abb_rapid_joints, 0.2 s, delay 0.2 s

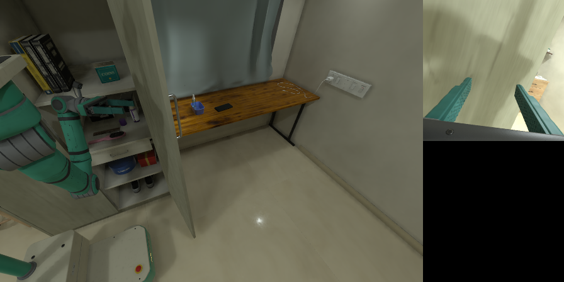R joints -113 17 27 140 -115 -94 15, 310 227 379, 89 -45 -1, -44 -88 19, 82. Camera 399 -493 751, 29 68 -68, 92 -40 0
MoveAbsJ [-113.4,16.7,27.2,140.0,-114.7,-94.4,14.9], vmax, fine, tool0;
g_MoveTo 82.0;

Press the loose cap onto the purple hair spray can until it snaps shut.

MoveAbsJ [-118.5,9.0,23.4,139.6,-98.2,-95.1,17.6], vmax, fine, tool0;
g_MoveTo 85.0;
